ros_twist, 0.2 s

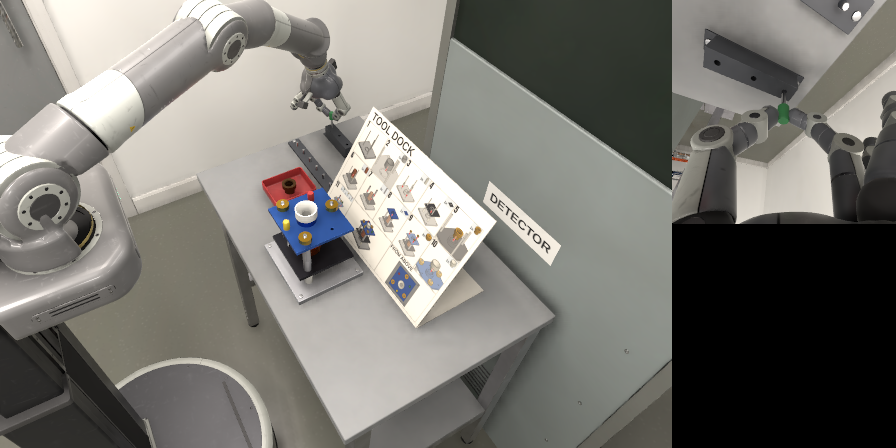R 764 413 915, 28 14 -95, -44 90 0, 8, tips 0 -18 175, 30 112 167, 0 14 177, -30 112 167. Base. Camera 211 -651 1792, 31 58 -75, 88 -48 -1

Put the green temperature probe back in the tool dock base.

twist: {linear: {x: 0.002, y: -0.003, z: 0.128}, angular: {x: 0.00, y: 0.00, z: 0.00}}
gripper: {position: 0.000}
thumb: {thumb_x: 0.000, thumb_y: 0.000, thumb_z: 0.000}
index: {index_x: 0.000, index_y: -0.024, index_z: 0.013}
middle: {middle_x: 0.000, middle_y: 0.000, middle_z: 0.000}
ring: {ring_x: 0.000, ring_y: -0.025, ring_z: 0.013}
cmd_vel: {linear: {x: 0.000, y: 0.000}, angular: {z: 0.00}}
